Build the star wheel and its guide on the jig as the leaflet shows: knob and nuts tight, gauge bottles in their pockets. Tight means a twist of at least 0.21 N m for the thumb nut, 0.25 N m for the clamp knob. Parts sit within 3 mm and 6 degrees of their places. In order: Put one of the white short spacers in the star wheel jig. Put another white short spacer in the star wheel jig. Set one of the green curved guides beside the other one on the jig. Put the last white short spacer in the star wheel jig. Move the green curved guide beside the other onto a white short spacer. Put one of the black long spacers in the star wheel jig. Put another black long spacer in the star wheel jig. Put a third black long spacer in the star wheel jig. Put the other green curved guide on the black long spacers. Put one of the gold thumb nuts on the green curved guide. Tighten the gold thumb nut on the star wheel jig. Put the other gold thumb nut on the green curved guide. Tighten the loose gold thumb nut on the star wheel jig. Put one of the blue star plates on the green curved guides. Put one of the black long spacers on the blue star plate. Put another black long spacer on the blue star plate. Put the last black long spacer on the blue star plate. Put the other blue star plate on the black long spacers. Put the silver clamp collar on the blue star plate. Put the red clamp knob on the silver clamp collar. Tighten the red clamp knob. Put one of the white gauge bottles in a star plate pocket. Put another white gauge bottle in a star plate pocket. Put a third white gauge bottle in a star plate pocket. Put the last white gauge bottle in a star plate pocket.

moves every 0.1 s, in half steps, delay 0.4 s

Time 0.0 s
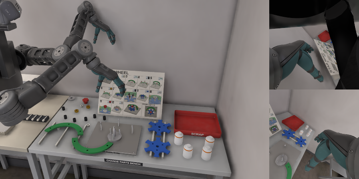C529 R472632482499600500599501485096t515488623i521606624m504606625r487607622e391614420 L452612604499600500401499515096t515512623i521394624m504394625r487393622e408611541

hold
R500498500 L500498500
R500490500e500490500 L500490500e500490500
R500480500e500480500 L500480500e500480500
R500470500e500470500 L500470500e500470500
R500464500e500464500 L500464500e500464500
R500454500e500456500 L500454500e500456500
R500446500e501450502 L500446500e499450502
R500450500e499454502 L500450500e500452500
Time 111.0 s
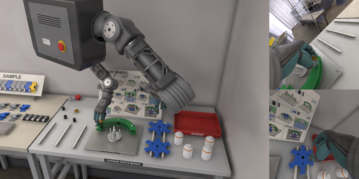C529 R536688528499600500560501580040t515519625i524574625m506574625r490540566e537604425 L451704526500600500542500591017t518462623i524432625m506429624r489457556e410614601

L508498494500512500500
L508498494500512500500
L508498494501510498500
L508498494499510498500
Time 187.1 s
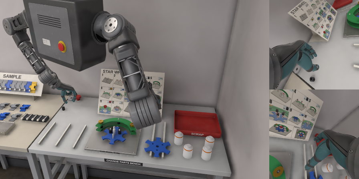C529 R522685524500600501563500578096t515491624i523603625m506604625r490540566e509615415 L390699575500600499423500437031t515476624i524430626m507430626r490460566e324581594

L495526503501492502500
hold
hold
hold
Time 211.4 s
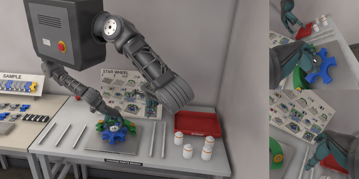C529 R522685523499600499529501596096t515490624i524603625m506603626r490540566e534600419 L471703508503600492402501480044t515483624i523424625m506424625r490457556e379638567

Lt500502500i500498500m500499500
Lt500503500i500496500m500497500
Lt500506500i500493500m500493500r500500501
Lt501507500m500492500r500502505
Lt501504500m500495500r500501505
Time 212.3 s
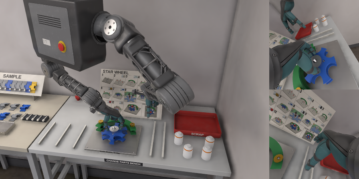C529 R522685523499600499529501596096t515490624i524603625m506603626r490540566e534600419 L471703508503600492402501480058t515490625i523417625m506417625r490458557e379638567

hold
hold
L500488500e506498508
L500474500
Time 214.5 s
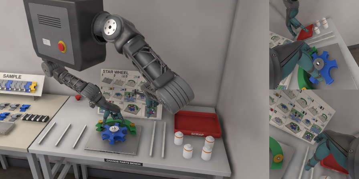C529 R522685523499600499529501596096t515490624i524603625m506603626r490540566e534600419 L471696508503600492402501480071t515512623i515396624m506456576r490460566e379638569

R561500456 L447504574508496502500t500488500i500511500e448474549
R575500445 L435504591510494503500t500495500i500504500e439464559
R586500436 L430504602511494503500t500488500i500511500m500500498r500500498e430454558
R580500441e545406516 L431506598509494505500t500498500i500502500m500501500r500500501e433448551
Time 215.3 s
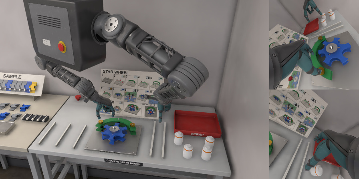C529 R542685508499600500530501595096t515490624i524603625m506603626r490540566e546575418 L455697532500600501403500476036t515488625i515419626m506456573r490460565e361627585

R527500479e464516468 L427508605509494505500e440430532
R513500491e482510484 L426508609511494503500e443428529
L424508609511494503500e448428522
R500500500 L424510609511494503500e454430515
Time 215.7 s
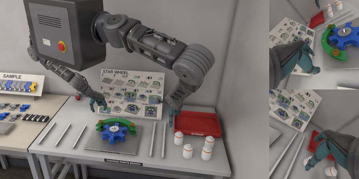C529 R550685502499600500530501595096t515490624i524603625m506603626r490540566e544573415 L444698547498600506404499473034t516487624i515419626m506456574r490460566e352619590

L424512609511494505500e459434511
L426512609511494503500e466440509
L424514609511494503500
L424516609513492504500
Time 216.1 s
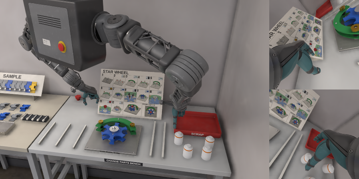C529 R554685499499600500530501595096t515490624i524603625m506603626r490540566e540575411 L429699570495599513405499469036t515488625i515418626m506456574r490460566e340604596

L428518600511494505500
L438520588509494505500
L452522571508496502500
L468526545506498502500
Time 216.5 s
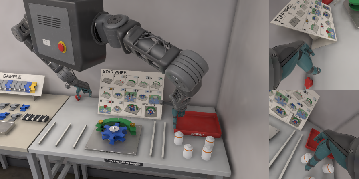C529 R554685499499600500530501595096t515490624i524603625m506603626r490540566e539575411 L412702594491597521406499465036t516488625i515418626m506456574r490460566e333591598

L482522524504498501500
hold
L499502502
hold
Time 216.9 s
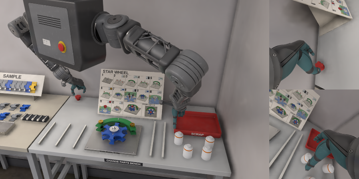C529 R554685499499600500530501595096t515490624i524603625m506603626r490540566e540575411 L398706615487595528408499461036t515488625i515418626m506456574r490460566e330586598

hold
L500520500
L500538500t500495500i500505500
L501536498
L501524498i500505500
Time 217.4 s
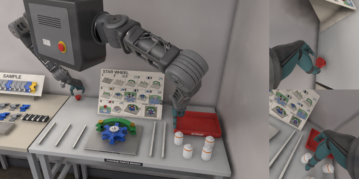C529 R554685499499600499530501595096t515490624i524603625m506603626r490540566e540575411 L397708617487595529408499460036t515488625i515418626m506456574r490460566e330587598

Lt500496500i500505500
L500504500i500505500
Lt499496500i499506500
Lt499496500i499506500
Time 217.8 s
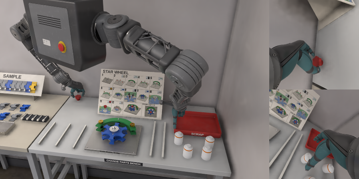C529 R554685499499600499530501595096t515490624i524603625m506603626r490540566e540575411 L397714616487595529408499460031t516485625i515421626m506456574r490460566e332591597

Lt500499500i500502500
Lt501494499i501507499m500500499r500500499
L500496500t501488498i502512497m500500497r500500497
L500476500t501485497i502515496
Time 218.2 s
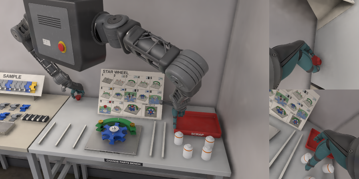C529 R554685499499600499530501595096t515490624i524603625m506603626r490540566e540575411 L397716616487595529408499460025t515481625i515427626m506456574r490460566e333593597

L504452495m500500497r500500497
L515434477t501484497i502515497m500500497r500500497
L533428452m500500497
L551434426m500500497r500500497e498484506
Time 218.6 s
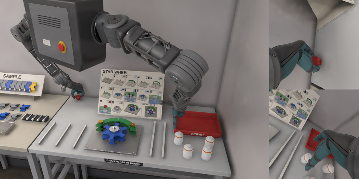C529 R554685499499600499530501595096t515490624i524603625m506603626r490540566e540575411 L397714616487595529408499460023t515480625i515429625m506456572r490460563e332591597

L565446409
L572460398500502500500i501515496m500500497r500499497
L572472392
L574478393m500500497r500499498
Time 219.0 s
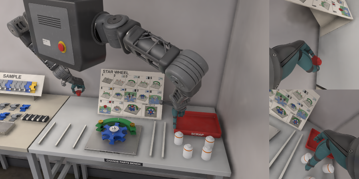C529 R554685499499600500530501595096t515490624i524603625m506603626r490540566e540575411 L402701609487595529408499460022t515480625i516429626m506456568r490460560e329585598

L576480393
L576484391500502500500e556592479
L576488391m500499499r500498499e565596471
L578492394e573596459
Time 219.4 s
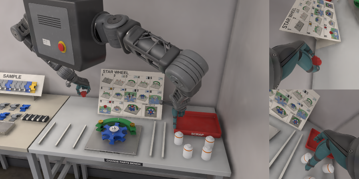C529 R554685499499600499530501595096t515490624i524603625m506603626r490540566e540575411 L416693588487595529408499461022t515480625i515429625m506456565r490459557e332591598

L576494393e577592446
L574496391500502500500e582588437
L576496391e586580430
L576498391e588570422
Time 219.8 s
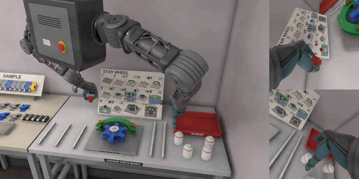C529 R554685499499600499530501595096t515490624i524603625m506603626r490540566e540575411 L432690565487595529408499462023t515480625i515429625m506456563r490457556e344611593

L576500393500502500500e590558416
L574502393e588546414
L575502395e587534411
L569502404e577522417
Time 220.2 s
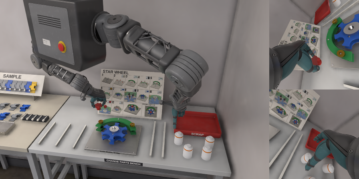C529 R554685499499600499530501595096t515490624i524603625m506603626r490540566e540575411 L448689541487595529407499462023t515480625i515429625m506455563r490457555e360629580

L558502419e565514430
L541506441500502500500
L526508462
L512504481
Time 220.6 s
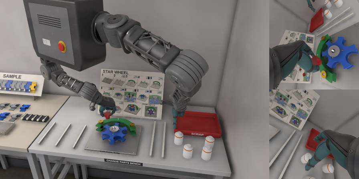C529 R554685499499600499530501595096t515490624i524603625m506603626r490540566e540575411 L466690516487595530407499463023t515480625i515429625m506455563r490457555e383641557

hold
L500500500
hold
hold
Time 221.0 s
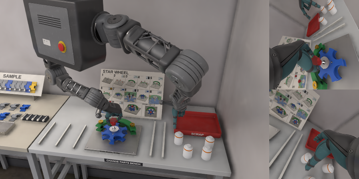C529 R554685499499600499530501595096t515490624i524603625m506603626r490540566e540575411 L472691507487595530407499463023t515480625i515429625m506455563r490457555e390642549

L500506500
L500510500501500498500
L500512500502500499500
L498512499502500499500
L501510498
L500512500
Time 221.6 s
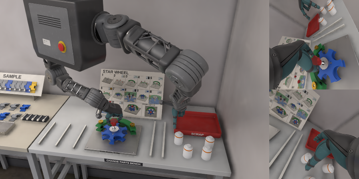C529 R554685499499600499530501595096t515490624i524603625m506603626r490540566e540575411 L472691507487595530407499464023t515480625i515429625m506455563r490457555e390642548

L500512500
L500512500
L500510500
L500508500
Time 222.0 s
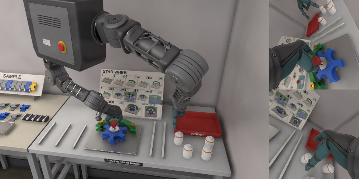C529 R554685499499600499530501595096t515490624i524603625m506603626r490540566e540575411 L472694507488594531407500463023t515480625i515429625m506455563r490457555e390642548

hold
L500500500
hold
L499500502
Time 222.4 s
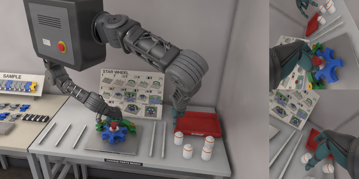C529 R554685499499600499530501595096t515490624i524603625m506603626r490540566e540575411 L472696507488594531407500463023t515480625i515429625m506455563r490457555e390642548

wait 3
L498500499500514500500
L498500499500528500500
L496500501500536500500
L496500501500536500500
L498500501500536500500
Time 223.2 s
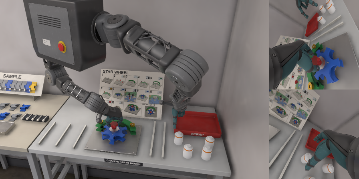C529 R554685499499600499530501595096t515490624i524603625m506603626r490540566e540575411 L472696507488594531407500464023t515480625i515429625m506455563r490457555e390642549

L498502501500536500500t500488498i501512498
L498502501500536500500t500496499i500504499e500490548
L498502501500532500500t500501500i500499500
L498500501500520500500t500503500i501497500
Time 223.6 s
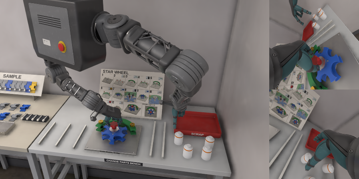C529 R554685499499600500530501595096t515490624i524603625m506603626r490540566e540575411 L472696507496594533401500489023t516480625i515429625m506455563r490457555e388641557

Lt499505500i500495500
L501500498498502499500t499510500i501490500m500501505r500502504
Lt499507500i500492500m500502507r500503506
L501500502494500500500t499503500i500496500m500501507r500502507
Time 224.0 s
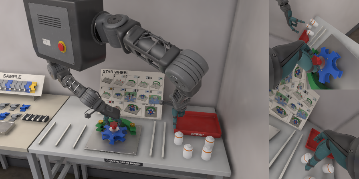C529 R554685499499600500530501595096t515490624i524603625m506603626r490540566e540575411 L472696507504594533401500513025t517481624i514427626m506455563r490457555e388639565

L499500504485500502500m500500506r500501506
L500500506478500504500m500499504r500500504
L500498506474500505500
L501498504471500506500m500500501r500500501
